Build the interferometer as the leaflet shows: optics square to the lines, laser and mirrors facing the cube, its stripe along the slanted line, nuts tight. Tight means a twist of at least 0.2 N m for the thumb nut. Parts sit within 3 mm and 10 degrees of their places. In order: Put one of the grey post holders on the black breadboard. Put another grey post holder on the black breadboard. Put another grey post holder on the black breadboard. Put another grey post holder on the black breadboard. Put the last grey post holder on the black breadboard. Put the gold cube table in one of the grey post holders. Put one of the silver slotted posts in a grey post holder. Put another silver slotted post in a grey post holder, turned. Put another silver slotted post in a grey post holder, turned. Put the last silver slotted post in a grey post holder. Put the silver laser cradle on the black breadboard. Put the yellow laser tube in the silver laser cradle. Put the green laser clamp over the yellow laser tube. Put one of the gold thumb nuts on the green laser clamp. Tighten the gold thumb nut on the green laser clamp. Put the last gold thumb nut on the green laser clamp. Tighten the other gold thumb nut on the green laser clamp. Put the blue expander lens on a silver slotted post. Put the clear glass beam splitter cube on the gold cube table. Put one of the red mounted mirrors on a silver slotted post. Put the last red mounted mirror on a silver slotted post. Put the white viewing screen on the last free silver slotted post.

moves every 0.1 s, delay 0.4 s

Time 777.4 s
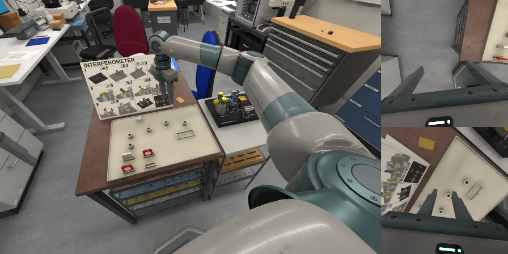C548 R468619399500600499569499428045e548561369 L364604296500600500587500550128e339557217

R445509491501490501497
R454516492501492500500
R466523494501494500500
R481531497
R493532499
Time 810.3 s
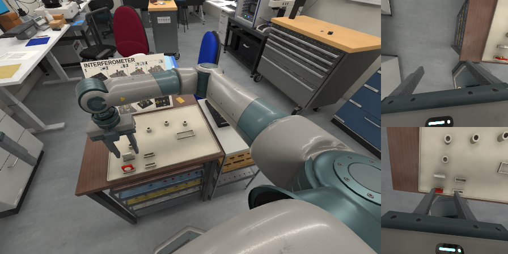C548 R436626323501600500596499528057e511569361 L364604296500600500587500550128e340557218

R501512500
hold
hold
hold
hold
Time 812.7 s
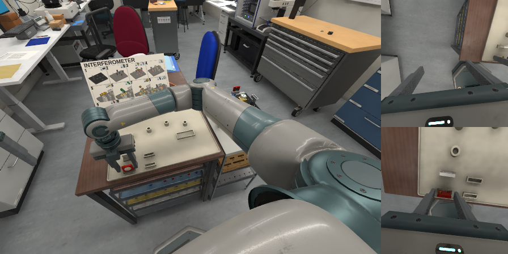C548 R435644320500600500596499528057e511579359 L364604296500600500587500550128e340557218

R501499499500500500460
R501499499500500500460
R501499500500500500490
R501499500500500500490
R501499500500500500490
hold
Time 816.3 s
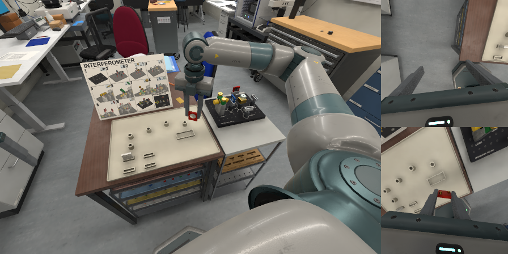C548 R504609364500600499595500468039e587555362 L364605296500600500587500550128e339557217

R550494532501515499500
R550496533500515499500
R550498533500516499500e524497483
R549498532501517500500
R550499532501517500500
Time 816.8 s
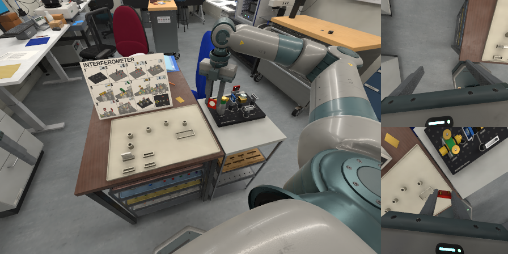C548 R526604378500600499587500451039e604553354 L364603296500600500587500550128e339557218

R550499533501517499500
R550499534501517499500
R549499534501517499500
R549499533501517499500
R550498533501517499500
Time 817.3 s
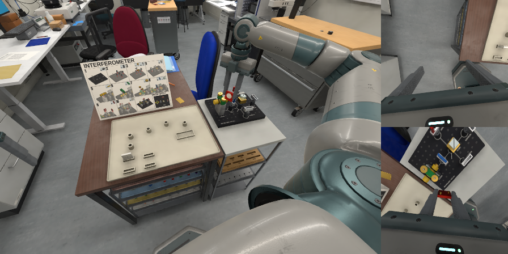C548 R547605393499600499572500431039e616553346 L364605296500600500587500550128e339557217

R550498532501517500500
R549498532501517500500
R549499532501517499500
R547501532501517499500
R543505529501516499500e492497507 Le500501502
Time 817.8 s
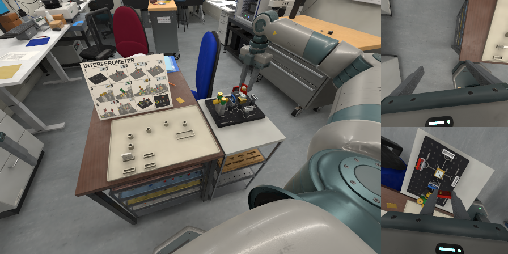C548 R569605408500600499553499415039e620553342 L364605296500600500587500550128e339557217

R532516522501512499500
R520528513
R509535505
R504535501
R501529499
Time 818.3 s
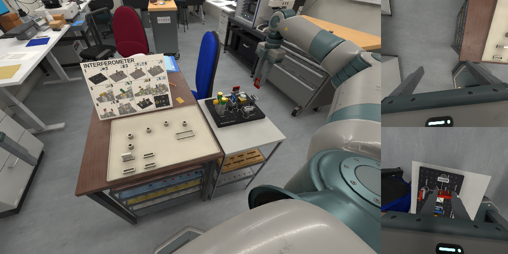C548 R589606421499600499530499405039e619553343 L364605296500600500587500550128e339557217

R499521499
R499512499
hold
hold
hold
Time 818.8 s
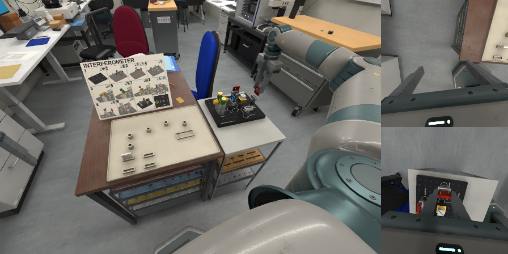C548 R593620424500600499527499404039e619555343 L364604296500600500587500550128e339557217

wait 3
R498498498
hold
hold
R499498498
hold
R500498498
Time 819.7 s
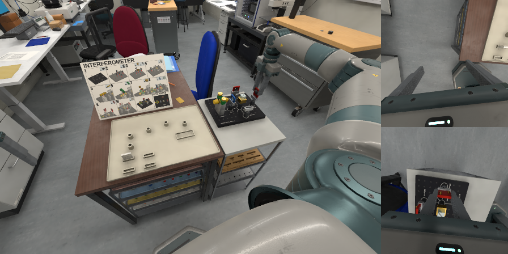C548 R593622424500600499527499404039e619556342 L364604296500600500587500550128e339557217

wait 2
R500499499
R500499499500501500500
R500500500
R500501500
R501501500
R501501499
R500501499
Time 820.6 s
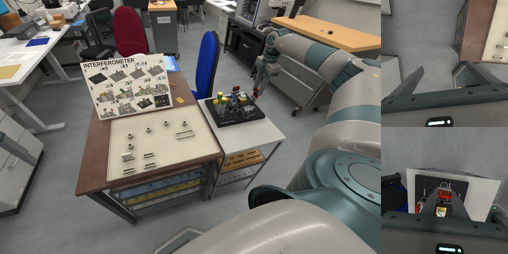C548 R592622423500600499526499404039e619556342 L364604296500600500587500550128e339557217

R500502499
hold
R500501499
R499501499
R499502498
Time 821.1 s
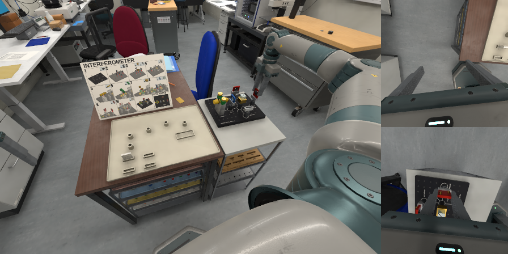C548 R593624424500600499526499403039e619557343 L364604296500600500587500550128e339557217

R499502498
R500501499
R500501499
R500501499
R500502499
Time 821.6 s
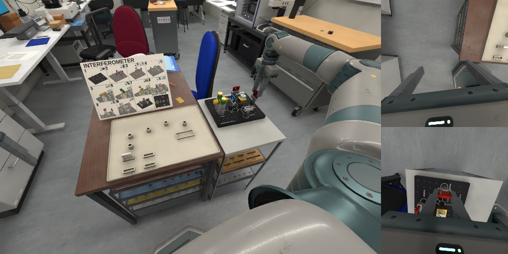C548 R593625424500600499526499403039e619557343 L364604296500600500587500550128e339557217

R500502499
R500502498
R500501498
R500501498
R500500499
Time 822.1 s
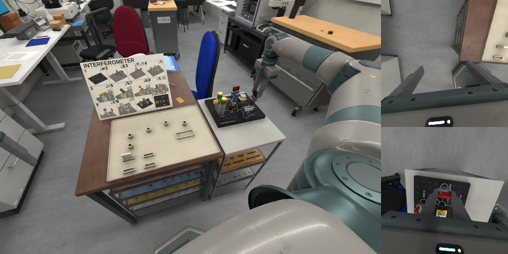C548 R593626424500600499526499403039e619557343 L364604296500600500587500550128e339557217

R500500499
hold
hold
R500500499500500500515
hold
hold
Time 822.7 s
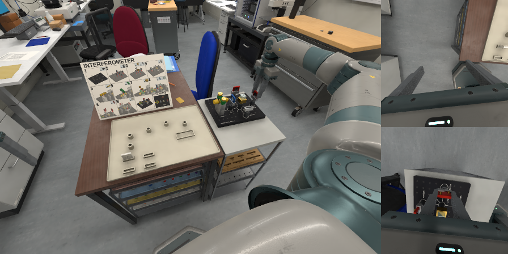C548 R593627424500600499526499403039e619558343 L364604296500600500587500550128e339557217

hold
hold
hold
R500491499
R500482499
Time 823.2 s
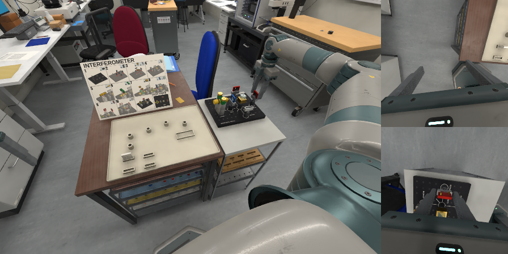C548 R593628424500600499526499403054e619558343 L364604296500600500587500550128e339557217

R499468498
R498459497
R492457494501498500500
R483462489500495500500
R470475482500492500500
R458486476500488500500
R450495472500486500500
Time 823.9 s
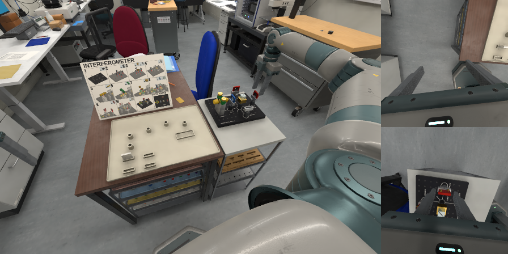C548 R593619424500600499526499403054e619556342 L364604296500600500587500550128e339557217

R447499470499486500500
R447499469499486500500e494499506
R447499470499486501500
R447499470500485501500
R447500469499485501500
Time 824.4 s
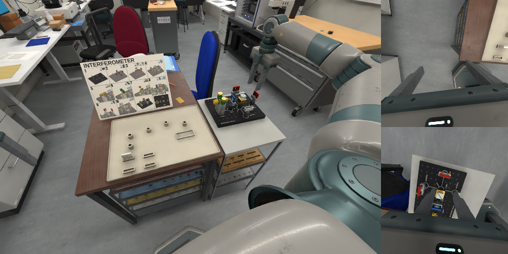C548 R580609417500600500538500408054e620554342 L364604296500600500587500550128e339557217

R448500469499485500500
R448500469499486500500
R447500469500486501500
R447501469500485501500e477500517
R448502470500485501500
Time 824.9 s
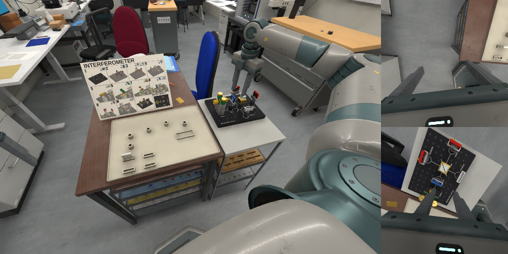C548 R557610404500600500557500418054e617554344 L364605296500600500587500550128e339557217

R448503470499485500500
R448504471499486500500
R448506471499486500500
R448507471500485501500
R449507471500485501500
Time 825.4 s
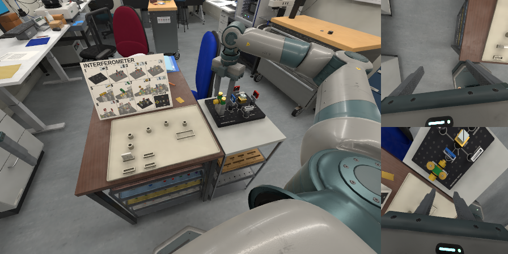C548 R534610392500600500573500432054e609554351 L364604296500600500587500550128e339557217

R449507470500485501500
R449508470500486500500
R448508470500485500500e454505516
R448507471500485500500e452503515
R448506471500485501500
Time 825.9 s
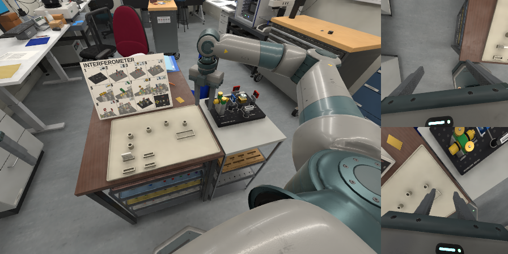C548 R510613378500600500588500452054e591557361 L364604296500600500587500550128e339557217

R448507471500486501500
R448506471500486501500
R449506471500485500500
R449506471500485500500
R448506471500485500500
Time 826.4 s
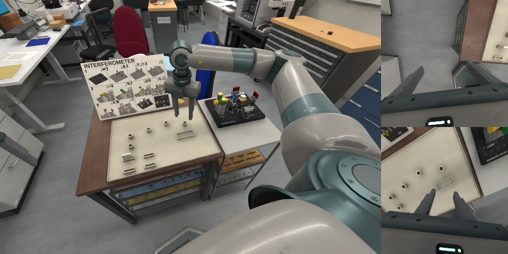C548 R490617367501600500595499470054e574559366 L364605296500600500587500550128e339558217

R448506471500486501500
R449506471500486501500
R450507471500485501500
R450507471500485501503
R449507471500485501500
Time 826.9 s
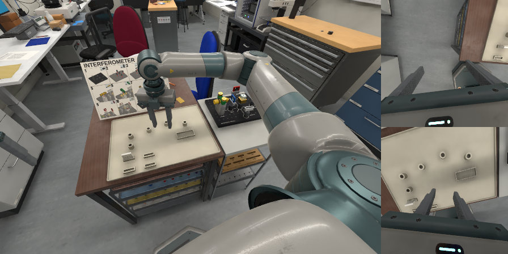C548 R467620355501600500600499491054e550561369 L364604296500600500587500550128e339557217

R450507471500486501500
R455511474500487501500
R462516478500489501500
R476522486500492501500
R487526492
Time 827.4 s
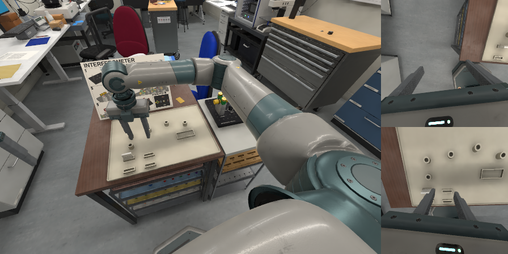C548 R445623343501600500599499513057e526563366 L364604296500600500587500550128e340557217

R496525497
R500521499
R501513500
hold
hold
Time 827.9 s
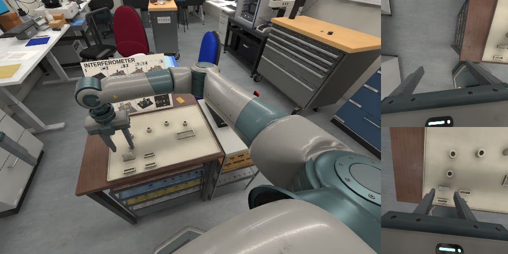C548 R430630335501600500596500528057e511567361 L364605296500600500587500550128e340557218

hold
hold
hold
R502499500
R503499501
hold
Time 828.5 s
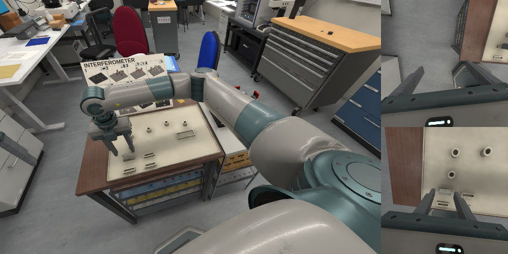C548 R430636335500600500596500528057e511571361 L364604296500600500587500550128e340557218

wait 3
R501502498
R501505497
R501509497
R502512498
R502514498
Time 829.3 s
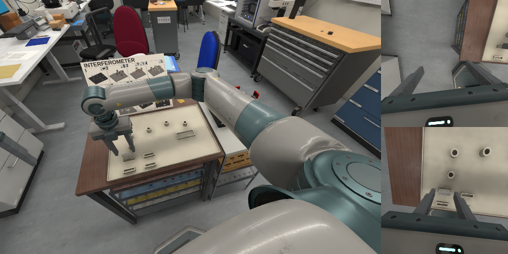C548 R430636335500600500596500528057e512571361 L364604296500600500587500550128e340557217

R502513499
R501510499
R501507500
hold
hold
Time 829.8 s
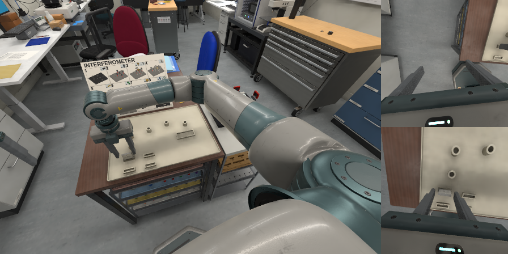C548 R430641334500600500596500528057e512574360 L364604296500600500587500550128e340557218

hold
hold
R501499499500500500460
R501499499500500500460
R501499499500500500460
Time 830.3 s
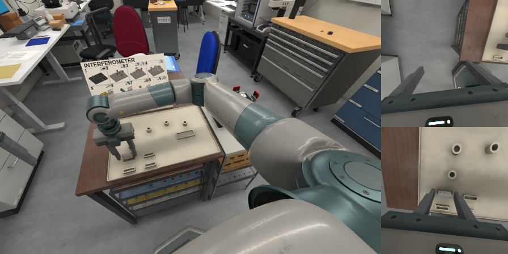C548 R430644334500600500596500528057e512575360 L364604296500600500587500550128e340557218

hold
R501499500
hold
R501499500500500500461
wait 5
R501492500
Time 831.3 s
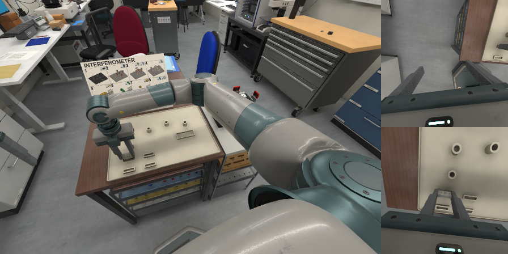C548 R430644334500600500596500528039e512575360 L364605296500600500587500550128e340557217

R501483499
R501470499
R503460499
R508455501
R514457504
R527467510
R539479515
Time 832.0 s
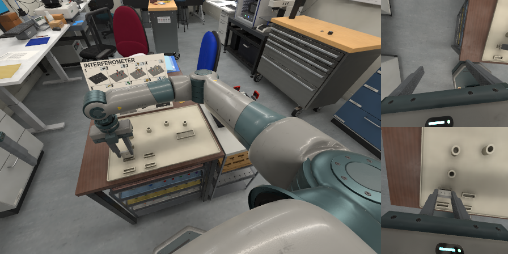C548 R430637334500600500596500528039e512572360 L364604296500600500587500550128e340557217

R550488520
R554492522
R556493522
R555494522
R555494521
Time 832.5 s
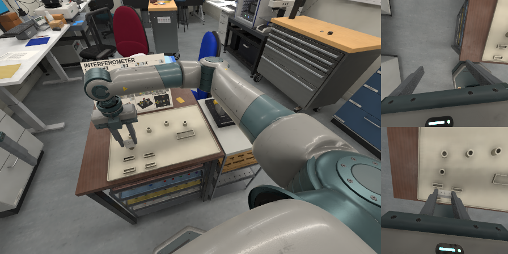C548 R440623338500600500596500528039e519563364 L364605296500600500587500550128e340557218

R555494521
R555494522e556494500
R556494522e556493497
R555494522e557492495
R555494522
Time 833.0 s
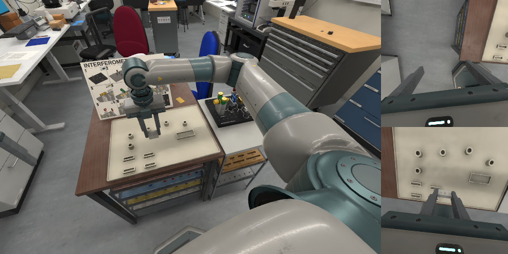C548 R463621347499600500596501528039e543562369 L364604296500600500587500550128e340557217

R554494521
R554493521
R554493521
R555494521
R555494521
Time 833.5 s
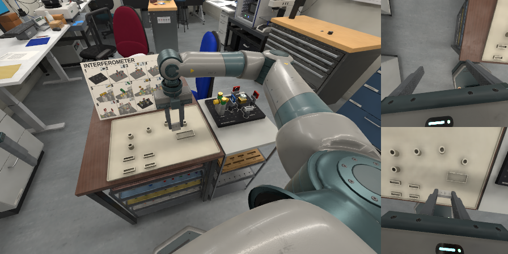C548 R486619357500600500596500528039e568560367 L364605296500600500587500550128e339557217

R555494521
R555493521
R555493521
R555493521
R554494521e538493475
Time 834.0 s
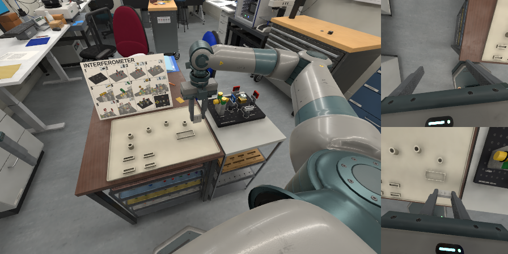C548 R509616366500600500596500528039e592558360 L364604296500600500587500550128e339557217

R554494522e533492476
R553495523
R552497524501501499500
R552499526
R552499527
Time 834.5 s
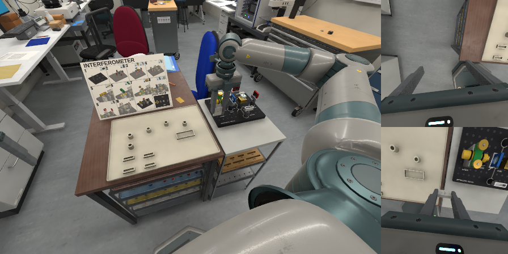C548 R535613377500600500596500528039e614555347 L364604296500600500587500550128e339557217

R552499528500501500500
R552498528
R551499527
R547501525501501499500
R541505522
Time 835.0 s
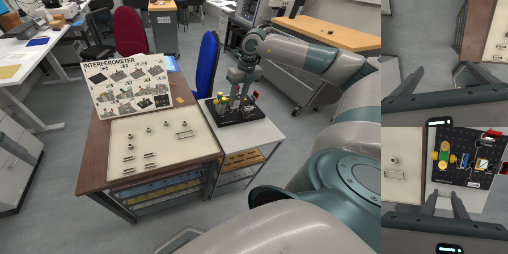C548 R555613387500600500596500527039e623554339 L364604296500600500587500550128e339557218

R529512515501501499500
R517519508
R507521503
R502518501
R500511499
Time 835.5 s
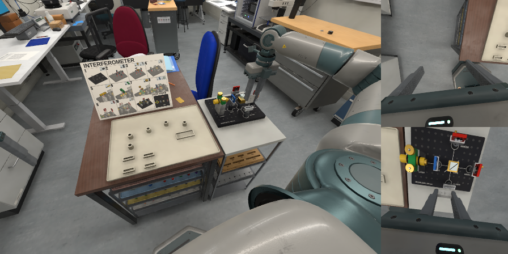C548 R575614398500600499597500526039e629554333 L364604296500600500587500550128e339557218

hold
hold
R500499499
hold
hold
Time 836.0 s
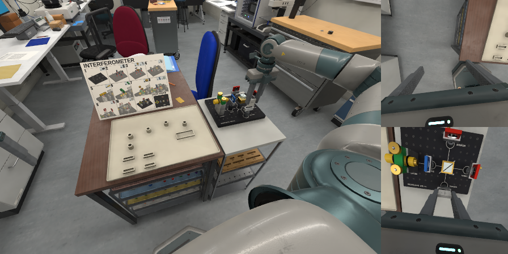C548 R578622400500600500597500526039e630555332 L364604296500600500587500550128e339557218

hold
hold
R499498498
hold
hold
R499498499
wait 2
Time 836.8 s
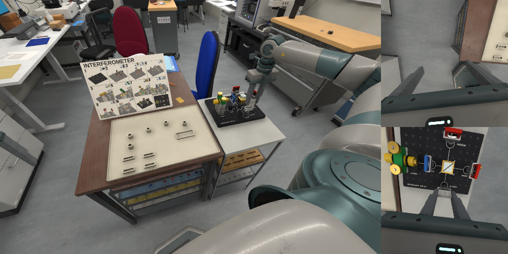C548 R578622400500600500597500526039e630555332 L364604296500600500587500550128e339557218

R500499499
hold
R500500499
R499500500
R499501500
R499501500
R499501500
R499501500
R500502499
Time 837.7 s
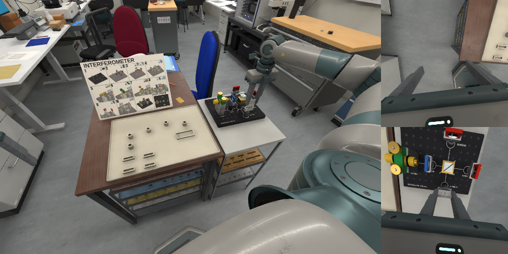C548 R577622400500600500597500526039e629555332 L364604296500600500587500550128e339557218

R500502499
R500502499
R500502499
R500502499
R500502498
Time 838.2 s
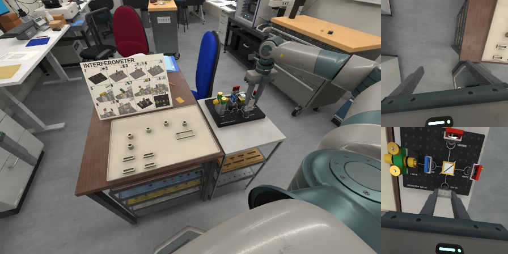C548 R577623400500600500597500526039e629555333 L364604296500600500587500550128e339557218

R500502498
hold
R500501499
R500501499
R500502499
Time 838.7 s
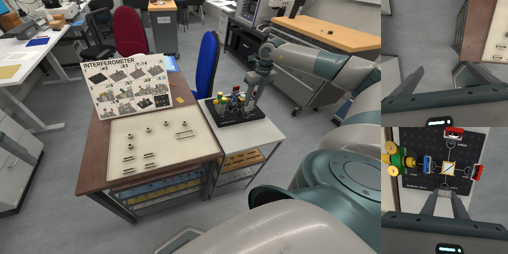C548 R577625400500600500597500526039e629556332 L364604296500600500587500550128e339557218

R500502499
R500502499
R500502499
hold
R500501499
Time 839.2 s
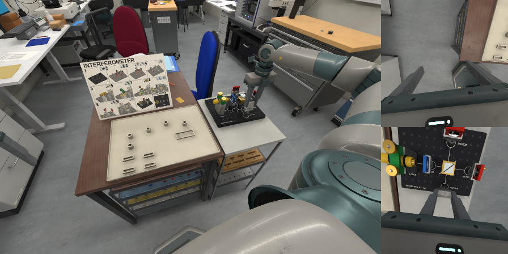C548 R577626400500600500597500526039e629556332 L364604296500600500587500550128e339557218

hold
R500501499
R500499499
hold
hold
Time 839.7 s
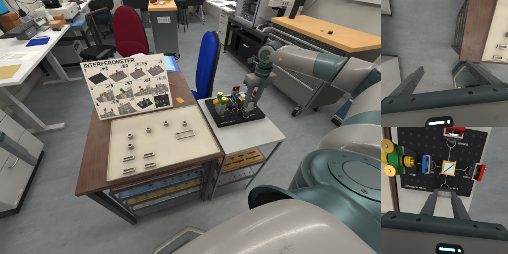C548 R577627400500600500597500526039e629556332 L364604296500600500587500550128e339557218

hold
hold
hold
R500499499501500500515
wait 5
R500492499
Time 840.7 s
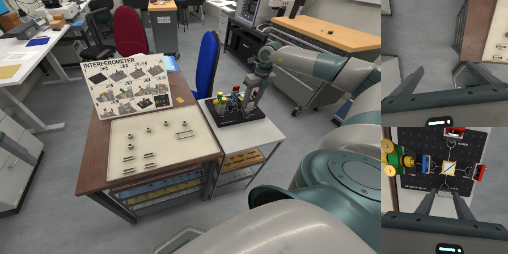C548 R577627400500600501597500526054e630556332 L364604296500600500587500550128e339557218

R501484499
R500473499
R500465499500501500506
R498459503
R496457509500501499518
R492460518499502499500
R487464527500503500518
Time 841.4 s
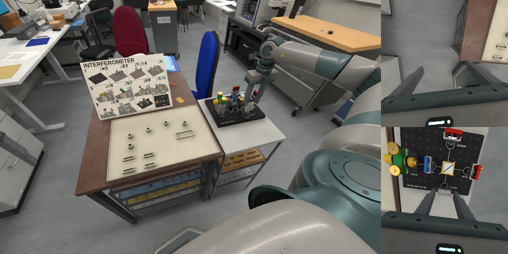C548 R577621400500600501597500526055e630555332 L364604296500600500587500550128e339557218

R485467533500505500500
R484468536500505500516
R485469535500505499500
R485471533501504499511
R487474529501504499500
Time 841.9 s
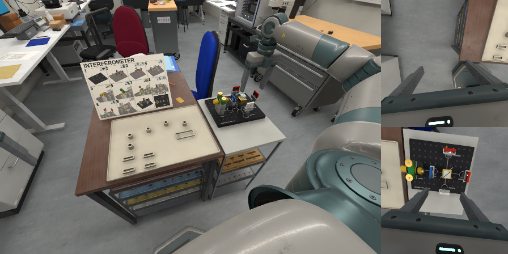C548 R574605407500600500597500523096e625554338 L364604296500600500587500550128e339557218

R489478525501503500505
R492483519
R494487514501502500500
R496492507
hold
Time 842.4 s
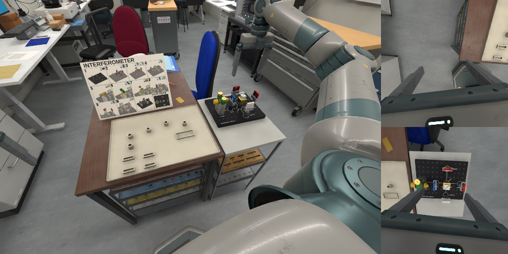C548 R568593422500600500599500516128e610551350 L364604296500600500587500550128e339557217

R500498500
hold
R500499499
hold
hold
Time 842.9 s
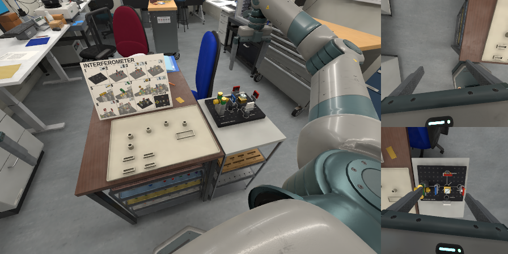C548 R566589427500600500599500514128e603548354 L364604296500600500587500550128e339557217

hold
hold
hold
hold
hold
hold
